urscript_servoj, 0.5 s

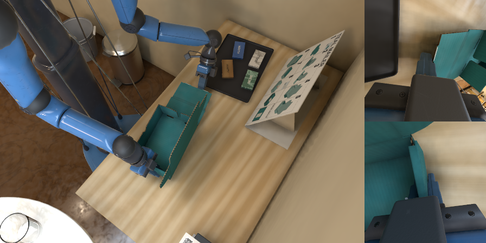R joints -2 -20 98 6 -56 1, 377 -188 822, 37 10 -92, -1 -99 -11, 13. L joints 23 -4 82 31 -91 -27, 377 219 831, 3 -54 -84, -2 -84 54, 0. Torso joints 819. Base. Camera 667 -453 1912, -24 41 -88, 90 44 -4
servoj([-0.0311, -0.3517, 1.7145, 0.1012, -0.9765, 0.0233]) # right
rq_move(220) # right
servoj([0.4038, -0.0678, 1.4377, 0.5337, -1.5865, -0.4633]) # left
rq_move(255) # left
set_torso([0.819])
set_base([0.000, 0.000, 0.0000])

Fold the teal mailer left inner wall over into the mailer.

servoj([-0.0269, -0.3524, 1.7130, 0.1074, -0.9717, 0.0172]) # right
rq_move(244) # right
servoj([0.3708, -0.0864, 1.4677, 0.5405, -1.5797, -0.4299]) # left
set_base([0.000, 0.000, -0.0003])
